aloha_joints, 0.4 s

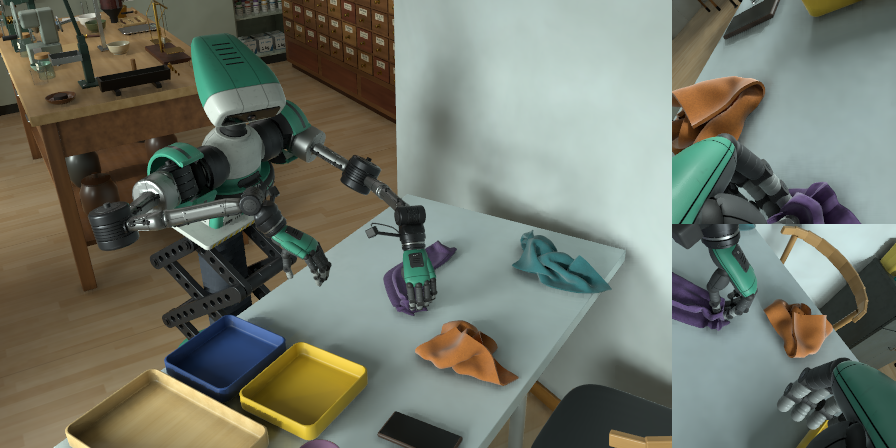R joints 122 75 -95 113 -91 63 -165, 544 -260 175, 0 0 -100, 91 42 0, 60, tips 15 9 124, 21 84 126, 4 84 125, -13 85 122, -27 87 109. L joints 84 6 -59 50 63 -62 -12, 696 -36 19, -2 3 -100, -67 74 4, 1, tips 15 -43 121, 18 -60 125, 4 -58 124, -13 -55 122, -28 -57 109. Torso joints 142. Base. Camera 1501 -1344 1075, -55 69 -47, 80 59 -6
[1.470, 0.096, -1.038, 0.877, 1.093, -1.085, -0.215, 0.01, 0.015, -0.043, 0.121, 0.018, -0.060, 0.125, 0.004, -0.058, 0.124, -0.013, -0.055, 0.122, -0.028, -0.057, 0.109, 2.129, 1.314, -1.654, 1.979, -1.583, 1.099, -2.873, 0.62, 0.015, 0.009, 0.124, 0.021, 0.084, 0.126, 0.004, 0.084, 0.125, -0.013, 0.085, 0.122, -0.027, 0.087, 0.109, 0.142, 0.000, 0.000, 0.000]

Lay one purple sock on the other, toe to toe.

[1.469, 0.161, -1.012, 0.987, 1.111, -1.128, -0.211, 0.00, 0.019, -0.069, 0.107, 0.019, -0.040, 0.117, 0.004, -0.052, 0.121, -0.013, -0.054, 0.122, -0.028, -0.056, 0.109, 2.129, 1.313, -1.655, 1.978, -1.583, 1.098, -2.873, 0.62, 0.015, 0.010, 0.124, 0.021, 0.085, 0.126, 0.004, 0.085, 0.125, -0.013, 0.085, 0.122, -0.027, 0.087, 0.109, 0.142, 0.000, 0.000, 0.000]
